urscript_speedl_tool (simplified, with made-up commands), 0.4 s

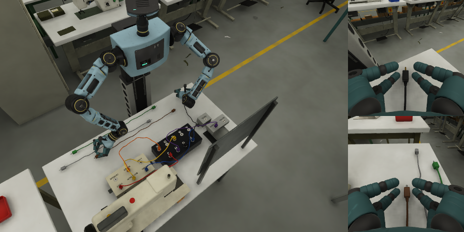R -404 1251 546, -69 50 -53, -61 0 79, 20, tips 19 -19 109, 19 18 108, -19 21 131, -19 -21 131. L 133 1252 1068, -13 49 86, 99 0 15, 24, tips 19 20 109, 19 -20 109, -19 -21 131, -19 21 131. Base. Camera 1306, 5 83 56, 100 -6 0

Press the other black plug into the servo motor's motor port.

right: speedl(in_tool([0.000, 0.000, 0.000, 0.00, 0.00, 0.00]), a=5)
right: rq_move(208)
right: set_thumb([0.000, 0.000, 0.000])
right: set_index([0.000, 0.000, 0.000])
right: set_middle([0.000, 0.000, 0.000])
right: set_ring([0.000, 0.000, 0.000])
left: speedl(in_tool([-0.020, -0.001, 0.012, 0.00, 0.00, 0.00]), a=5)
left: rq_move(202)
left: set_thumb([0.000, 0.000, 0.000])
left: set_index([0.000, 0.000, 0.000])
left: set_middle([0.000, 0.000, 0.000])
left: set_ring([0.000, 0.000, 0.000])
set_base([0.000, 0.000, 0.000])
